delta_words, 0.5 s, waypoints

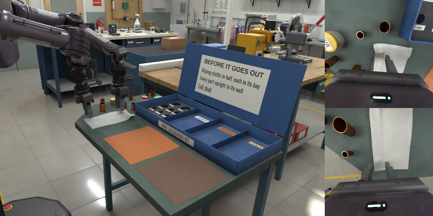R -347 526 1193, 15 99 9, 61 -2 -79, 37. L -210 527 1298, 1 100 -2, 62 -2 -79, 36. Base. Camera 562, 1 37 93, 100 -3 0

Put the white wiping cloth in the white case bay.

R down 15 tipaway 0 L left 1 down 13 tipright 1 close 1
